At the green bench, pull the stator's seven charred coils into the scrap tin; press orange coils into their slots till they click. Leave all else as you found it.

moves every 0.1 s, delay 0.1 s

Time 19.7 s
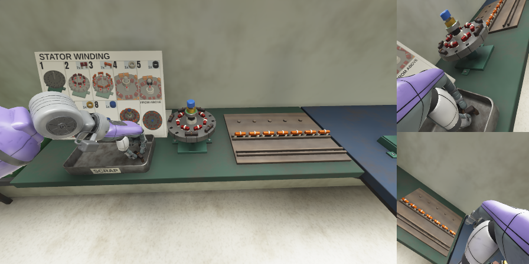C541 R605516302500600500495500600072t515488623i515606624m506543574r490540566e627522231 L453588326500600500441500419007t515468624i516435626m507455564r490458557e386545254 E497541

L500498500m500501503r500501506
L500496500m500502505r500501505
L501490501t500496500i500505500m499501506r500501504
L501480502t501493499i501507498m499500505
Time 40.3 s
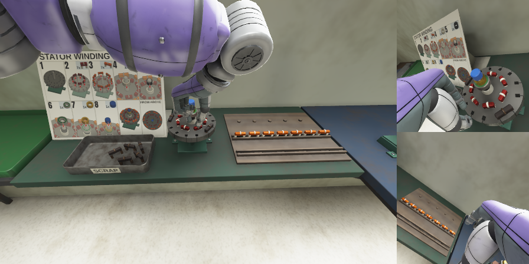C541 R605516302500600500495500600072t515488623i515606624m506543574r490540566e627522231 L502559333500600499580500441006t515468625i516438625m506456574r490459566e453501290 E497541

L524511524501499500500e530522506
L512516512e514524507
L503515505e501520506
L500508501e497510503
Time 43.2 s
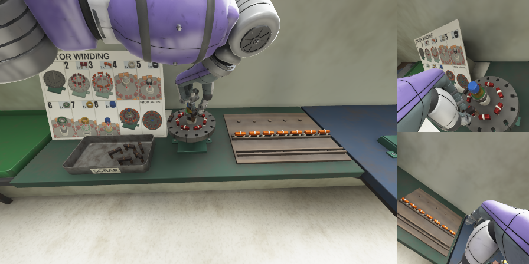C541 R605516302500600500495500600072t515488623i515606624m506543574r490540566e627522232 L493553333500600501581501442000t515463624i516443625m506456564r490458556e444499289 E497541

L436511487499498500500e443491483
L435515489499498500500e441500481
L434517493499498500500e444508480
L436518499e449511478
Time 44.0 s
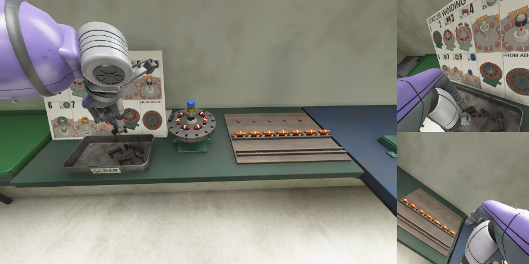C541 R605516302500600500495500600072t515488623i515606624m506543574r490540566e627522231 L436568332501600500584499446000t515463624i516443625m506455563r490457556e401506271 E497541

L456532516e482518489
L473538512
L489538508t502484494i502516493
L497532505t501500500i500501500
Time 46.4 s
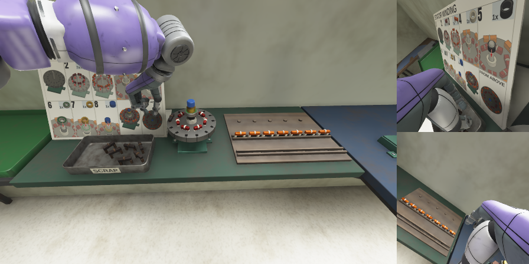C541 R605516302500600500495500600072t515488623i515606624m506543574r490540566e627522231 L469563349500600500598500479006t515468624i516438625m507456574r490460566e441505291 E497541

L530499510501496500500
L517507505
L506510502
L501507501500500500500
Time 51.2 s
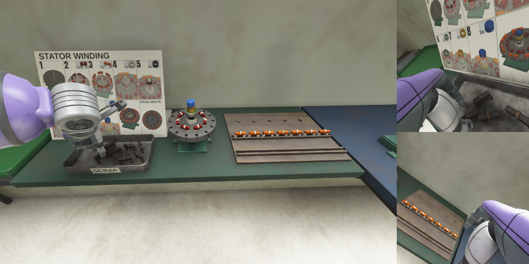C541 R597520307500600500495500600051t515501625i515591625m506543574r490540566e626519233 L424583326500600500585500447018t515476624i515430625m506457573r490459565e391516264 E497541

R457520533t500511500i500488500 L492456498500509500500t500502500m500500501e489485479
R455521534t500512500i500488500 L483449496500514500500e481494468
R454523533t500511500i500488500 L474452493499518500500e476507461
R454525533t500510500i500488500 L464457490499520500500e475519457
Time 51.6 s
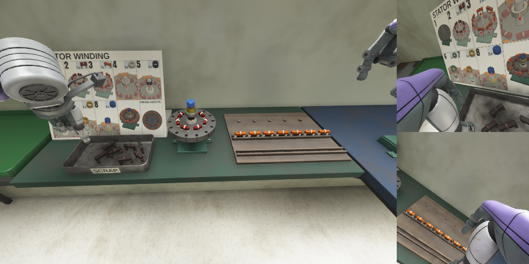C541 R576531323501600499495501600027t515517625i515574626m506543574r490540566e622506240 L416560324500600500570500429021t515478624i515429625m506457574r490460566e384514251 E497541

R455525533t500509500i500488500 L456463489500521500500e478519454
R455527533t500509500i500495500 L453469488500519500500e483517457
R454528533501501501500t500503500 L455472487500516500500e489514466
R455531532t500510498i501488497m500500499r500500499 L463478489500511500500
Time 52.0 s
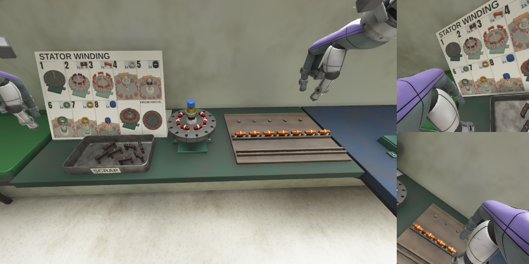C541 R557543337500600499496501600015t515525625i516567626m506543574r490540566e611494255 L397547319500600500550500413021t515478624i515429625m506457574r490460566e377521234 E497541

R457534529t500502500i500497500m500500501r500501500 L475485492500506500500
R462540527t500506499i500495499m500501500e470500539 L487491495
R469545525t501516495i502487495m500500498r500501498e474509537 L495496498
R476549521t500500501i499503500m500500501r500499500e478515533 L499499500
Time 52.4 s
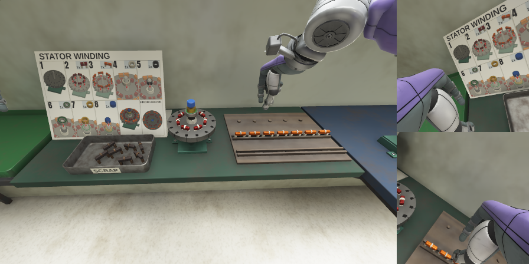C541 R541560348500600499496501600000t516538622i517553622m506544573r490541565e598493272 L392544317501600500547500412021t515478624i515429625m506457574r490460566e376523229 E497541

R483550515t500495501m500500501r500499501e487525528
R490544509e494527521
R495535504i499504501e499523513
R499521502e501514506
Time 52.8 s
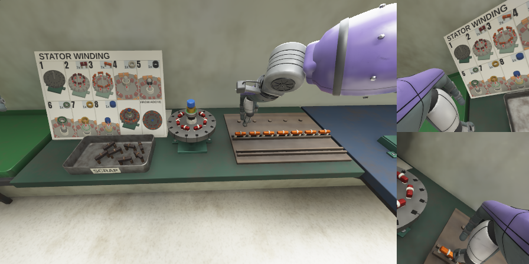C541 R537576351500600499496501600009t515529624i515564625m506544574r490540566e594502281 L392544317500600500547500412021t515478624i515429625m506457574r490460566e376522229 E497541

R500509500e502508502
hold
hold
hold
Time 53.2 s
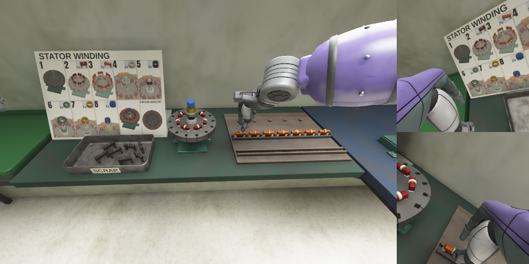C541 R537579351500600500496500600010t515529624i515564625m506544574r490540566e594504282 L392544317500600500547500412021t515478624i515429625m506457574r490460566e376522229 E497541

hold
R500492501
R500481501
R501465501
R501452501
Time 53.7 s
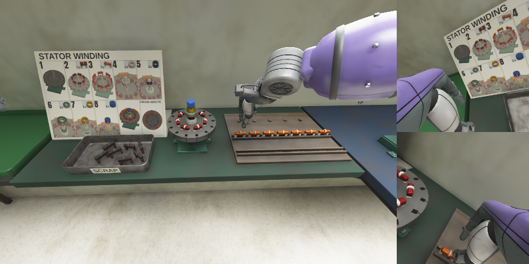C541 R537571351500600500496500600010t515529624i515564625m506544574r490540566e595501280 L392544317500600500547500412021t515478624i515429625m506457574r490460566e376522229 E497541

R501446501
R500447501
R499459500
R498473500
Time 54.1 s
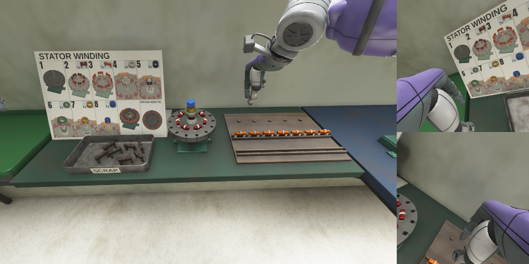C541 R537548351500600500496500600010t515529624i515564625m506544574r490540566e594492275 L392544317500600500547500412021t515478624i515429625m506457574r490460566e376522230 E497541

R499486500
hold
hold
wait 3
R499500501
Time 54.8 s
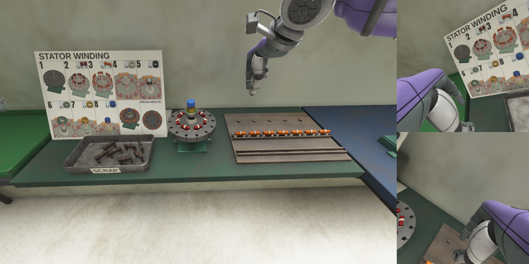C541 R537546351500600500496500600010t515529624i515564625m506544574r490540566e593491275 L392544317500600500547500412021t515478624i515429625m506457574r490460566e376522229 E497541

hold
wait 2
R501500500
R504499500
R509496501501501500500
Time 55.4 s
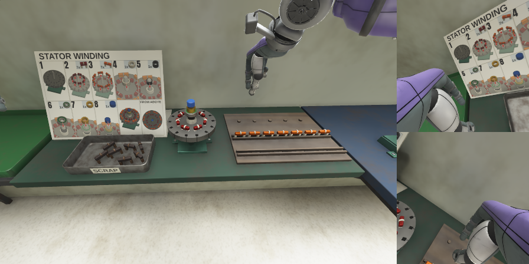C541 R538546352500600500496500600010t515529624i515564625m506544574r490540566e594491275 L392544317500600500547500412021t515478624i515429625m506457574r490460566e376522229 E497541

R515493502503502501500
R522491502504503502500
R528489501505503502500e517498482
R534487501506503502500e518497478
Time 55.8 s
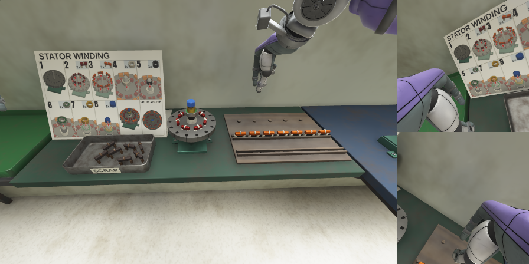C541 R546542353498600505500495600010t515529624i515564625m506544574r490540566e599491270 L392544317500600500547500412021t515478624i515429625m506457574r490460566e376522229 E497541

R538485499507504503500e521500474
R540487497508504504500e524504471
R542487495508504505500e525507469
R543489492509504507500e526512466
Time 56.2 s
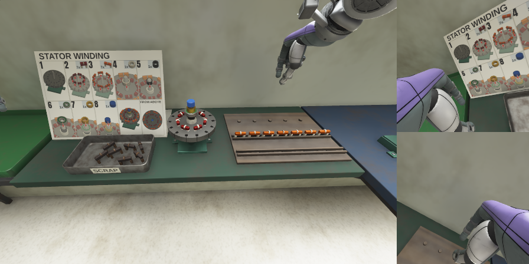C541 R563536352492598517506483598010t515529624i515564625m506544574r490540566e609493257 L392544317500600500547500412021t515478624i515429625m506457574r490460566e376522229 E497541

R541492490509503509500e527518464
R537495488510502510500e525523465
R531499488510502510500e523528467
R525503488510501512500e521535470
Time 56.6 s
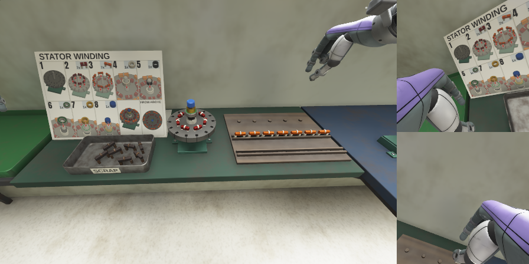C541 R577534349481593530512472595010t515529624i515564625m506544574r490540566e620503242 L392544317501600500547500412021t515478624i515429625m506457574r490460566e376522229 E497541

R520507489509500513500e518542475
R514510491507500512500e513543482
R509514494504500511500e509542488
R506518497501501510500e504541495
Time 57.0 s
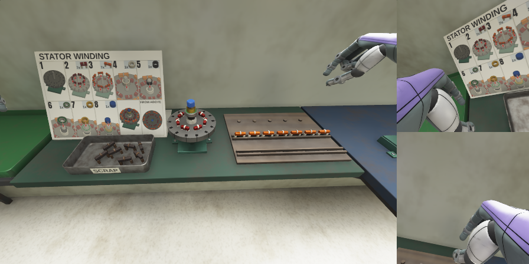C541 R585536345464584541519463591010t515529624i515564625m506544574r490540566e627521234 L392544317500600500547500412021t515478624i515429625m506457574r490460566e376522229 E497541

R505522500498502508500e502540502 Le499500500
R502525503495503506500e498536510
R496527505492502505500e496532514
R489526506490500504500e493530520
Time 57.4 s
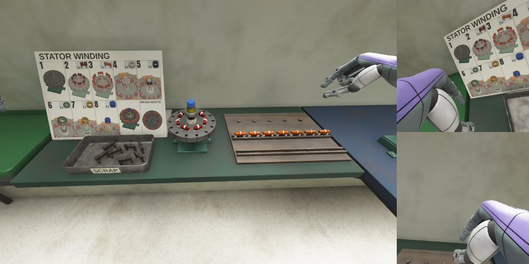C541 R585546345456581539525470592010t515529624i515564625m506544574r490540566e626537237 L392544317500600500547500412021t515478624i515429625m506457574r490460566e376522229 E497541

R483523508490499502500e490527526
R475520509490497500500e488522530
R469516509490495499500e486516533
R465511509491494497500e485510534
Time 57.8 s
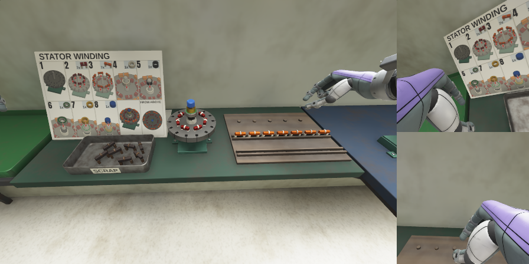C541 R575557348453585522522487597010t515529624i515564625m506544574r490540566e621547249 L392544317500600500547500412021t515478624i515429625m506457574r490460566e376522229 E497541

R463505509492494495500e483504536
R462501508493493493500e482500536
R461498506494492492500e481495535
R465495504495493491500e481491532
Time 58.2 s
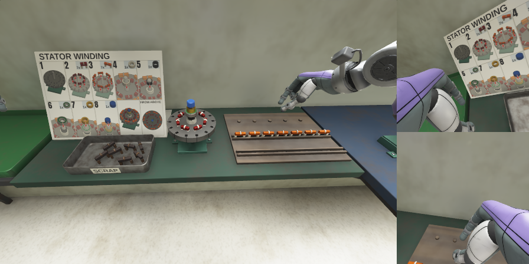C541 R559558351460591508511496599010t515529624i515564625m506544574r490540566e613547265 L392544317500600500547500412021t515478624i515429625m506457574r490460566e376522229 E497541

R467492503496493489500e481487530
R470490502497494488500e481484528
R474489501498495489500e482482524
R478488500499496489500e483482521
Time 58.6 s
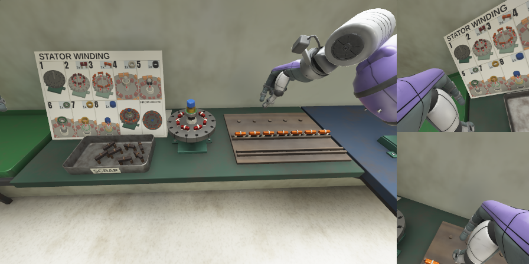C541 R546555351475597501501500600010t515529624i515564625m506544574r490540566e605541277 L392544317500600500547500412021t515478624i515429625m506457574r490460566e376522229 E497541

R481487500499497488500e483482519
R485488500500497489500e486481515
R488489499500498491500e489482511
R491490499500499492500e490486509
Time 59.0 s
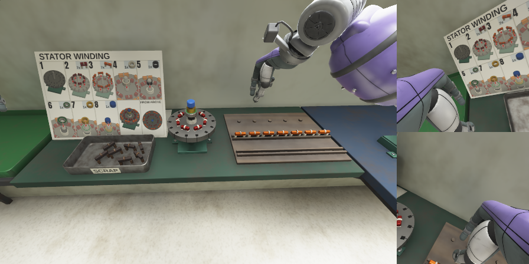C541 R540549351491600499497500600010t515529624i515564625m506544574r490540566e599533284 L392544317500600500547500412021t515478624i515429625m506457574r490460566e376522229 E497541

R492492499501499493500e490489508
R494494499501499495500e492491506
R497496499500499497500e496494503
R499498500
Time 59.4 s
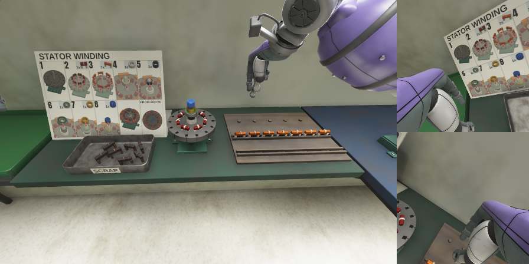C541 R538547351499600500496500600010t515529624i515564625m506544574r490540566e596529286 L392544317500600500547500412021t515478624i515429625m506457574r490460566e376523230 E497541

hold
hold
R500508500
R500518500
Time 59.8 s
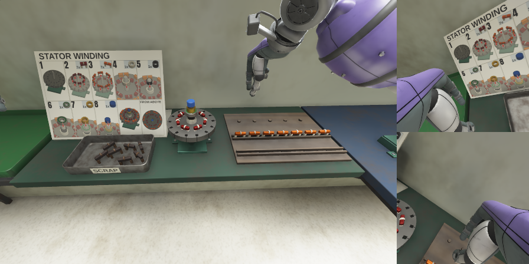C541 R538547351499600500496500600010t515529624i515564625m506544574r490540566e596529286 L392544317500600500547500412021t515478624i515429625m506457574r490460566e376522230 E497541

R501534500
R501547501
R502553500
R503551499500501499500e506520492
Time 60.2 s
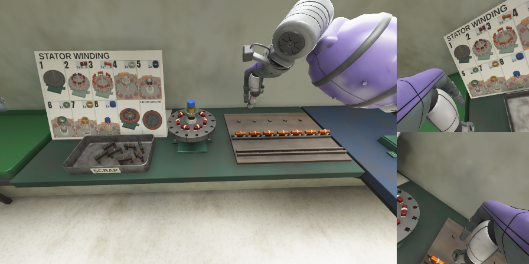C541 R538563351499600500496500600010t515529624i515564625m506544574r490540566e598539283 L392544317500600500547500412021t515478624i515429625m506457574r490460566e376522229 E497541

R502540499e505514493
R500527500e504509495
R500515500e502506497
hold
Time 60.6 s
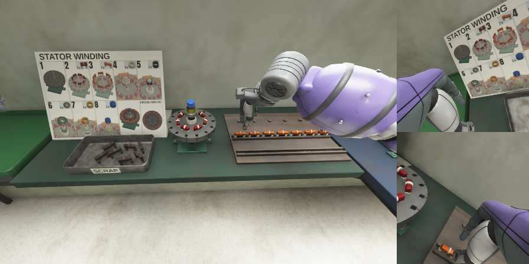C541 R538579351500600500497500600010t515529624i515564625m506544574r490540566e599543281 L392544317500600500547500412021t515478624i515429625m506457574r490460566e376522229 E497541

hold
hold
R498506500500499500500
R496512500
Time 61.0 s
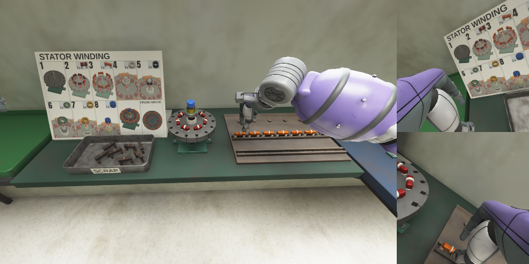C541 R538581351500600500496500600010t515529624i515564625m506544574r490540566e599544281 L392544317500600500547500412021t515478624i515429625m506457574r490460566e376523229 E497541

R497515501
R499515501t499502500i500498500
R500511500t499504500i500496500
R500506500
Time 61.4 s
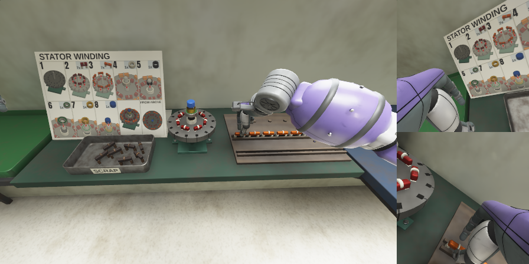C541 R537586351500600500496500600006t515532624i515562625m506544574r490540566e599547281 L392544317500600500547500412021t515478624i515429625m506457574r490460566e376523229 E497541

Rt500503500i500496500
Rt500503500i500496500
R499500500i500496500
R499499500t500501500
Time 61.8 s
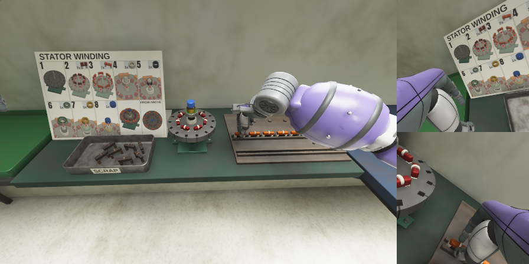C541 R537586351500600500496500600002t515534624i516559626m506544574r490540566e599547281 L392544317500600500547500412021t515478624i515429625m506457574r490460566e376523229 E497541

R500494500t501505499i501494498m500500499r500500499
R500487500t502511496i502489495m500500497r500500497
R500476500t502517494i503485493
R499465499500501500500i503486494m500500497r500500497
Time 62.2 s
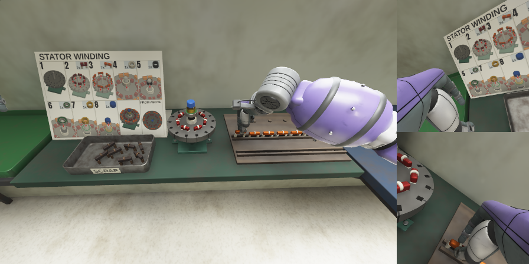C541 R537581351500600500496500600000t515535624i516557625m506544572r490540564e599545282 L392544317500600500547500412021t515478624i515429625m506457574r490460566e376523229 E497541

R492457491500507500500m500500497r500500497e493480510
R483452483501514500500m500500497r500500497e486477515
R471458476501520500500m500500497r500500497e473479522
R461469472500523500500e462476526
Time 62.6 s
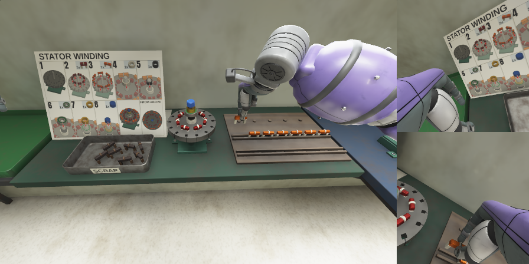C541 R530562345500600501514499599000t515535624i518557625m506544568r490540560e592536288 L392544317500600500547500412021t515478624i515429625m506457574r490460566e376522230 E497541

R452479473500526500500t503515495m500500497r500501497e450465528
R447485478500527499500e442457525
R444488485500527499500m500500497r500501498e432453520
R444490493500526499500e429454510
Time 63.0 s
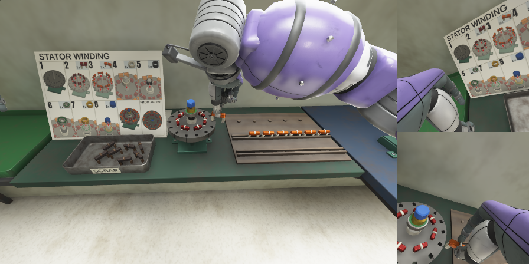C541 R508554335500600501551498586000t515535624i518557625m506544565r490541557e568519298 L392544317500600500547500412021t515478624i515429625m506457574r490460566e376522230 E497541

R444496501501524499500m500501498r500501499e426459501
R444502507501522499500e424472495
R456513509501517500500e440496495
R471522509501511500500t503515495i501486495m500500499r500501499
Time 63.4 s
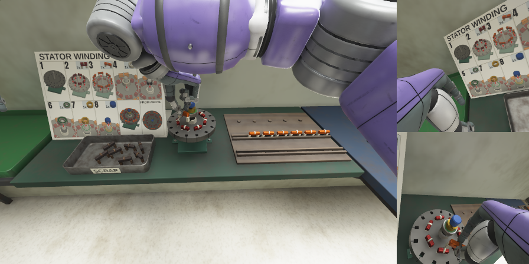C541 R486556337503600502576497565001t515535624i518557625m506545563r490542556e538508297 L392544317500600500547500412021t515478624i515429625m506457574r490460566e377522230 E497541

R485524506
R494519502500501501500
R499511500
hold
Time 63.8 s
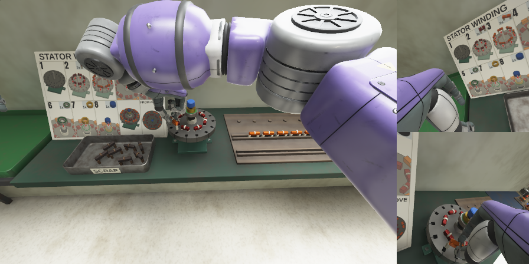C541 R482564338502600502579497562001t515535624i516557625m506545563r490543556e532514297 L392544317500600500547500412021t515478624i515429625m506457574r490460566e376523229 E497541

hold
hold
R500501500
R500502499501500499500
R499503498
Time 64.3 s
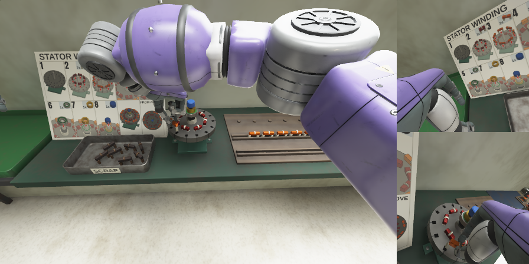C541 R482564338502600503579497562001t515535624i516557625m506545563r490543556e532514297 L392544317500600500547500412021t515478624i515429625m506457574r490460566e376523229 E497541

R499504498
R500505499
R501506500
R500506500
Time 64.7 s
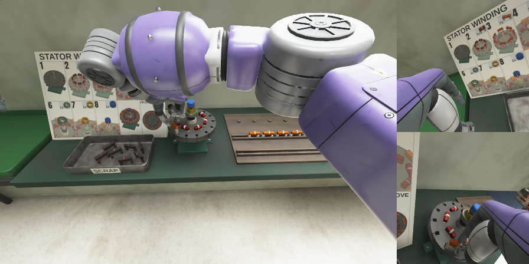C541 R482566337503600503578496562001t515535624i516557625m506545563r490543556e532515298 L392544317500600500547500412021t515478624i515429625m506457574r490460566e376523229 E497541

R500505500
R500505500
R500506500
R500507500
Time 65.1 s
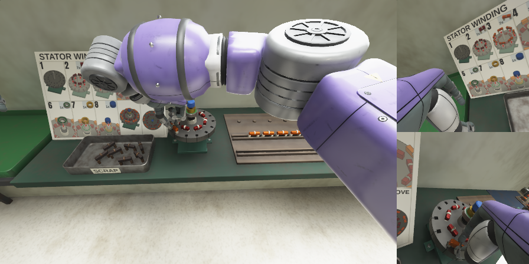C541 R482569338503600503579496562001t515535624i516557625m506545563r490543556e532517298 L392544317500600500547500412021t515478624i515429625m506457574r490460566e376523229 E497541

R499506500
R499506500
R499506500
hold
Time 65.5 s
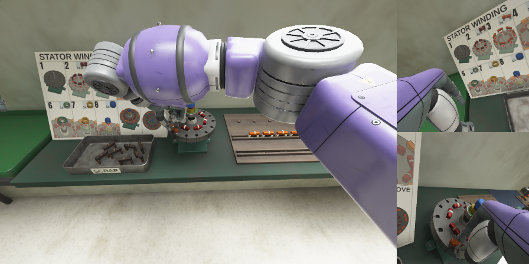C541 R482570338503600503579496562000t515536623i516557625m506545563r490543556e532518298 L392544317500600500547500412021t515478624i515429625m506457574r490460566e376523230 E497541

R500500500
hold
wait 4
R499501500t502507498i501492498
R499500500t501500500i500499500
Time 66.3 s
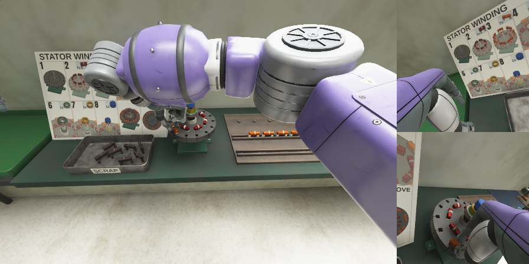C541 R482570338503600503579496562001t515535624i516558626m506545563r490543556e532517298 L392544317500600500547500412021t515478624i515429625m506457574r490460566e376523230 E497541

Rt500499500i500501500
R500499500t500498500i500501500
R500497500t500498500i500502500
R499494501t500501500i500499500
R499483501t500498500i500502499
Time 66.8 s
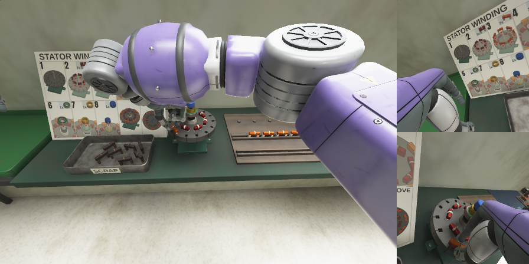C541 R482569338503600503578496562004t515533624i516560626m506545563r490543556e531517298 L392544317500600500547500412021t515478624i515429625m506457574r490460566e376523229 E497541

R501471501500498500500
R509460499500493500500t500497500i499504500m500499504r500499504
R522455499500488500500t500498500r500498506e531461495
R541469500499483500500t500498500m500499508r500497507e553457492
